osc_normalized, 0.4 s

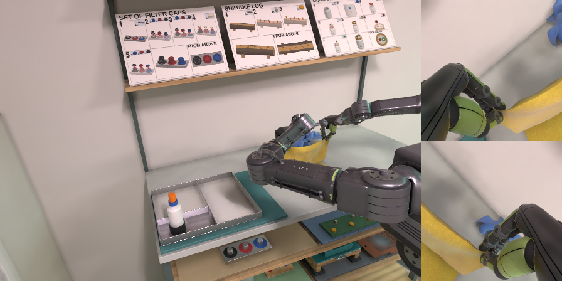R 628 -99 158, 25 0 -97, 94 25 24, 0, tips 15 36 124, 24 47 124, 7 48 126, -10 43 56, -22 42 51. L 623 109 156, 25 1 -97, -97 5 -25, 0, tips 15 -37 124, 25 -47 125, 6 -46 124, -10 -43 56, -22 -42 51. Base. Camera -330 694 699, 88 -23 -41, -28 -95 -9

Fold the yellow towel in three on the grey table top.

[0.087, 0.001, 0.114, 0.000, 0.003, -0.019, 0.99, 0.000, 0.000, 0.000, 0.000, 0.000, 0.000, 0.000, 0.000, 0.000, 0.000, 0.000, 0.000, 0.000, 0.000, 0.000, 0.104, 0.001, 0.116, -0.001, 0.002, -0.014, 1.00, 0.000, 0.000, 0.000, 0.000, 0.000, 0.000, 0.000, 0.000, 0.000, 0.000, 0.000, 0.000, 0.000, 0.000, 0.000, 0.000, 0.000, 0.000]
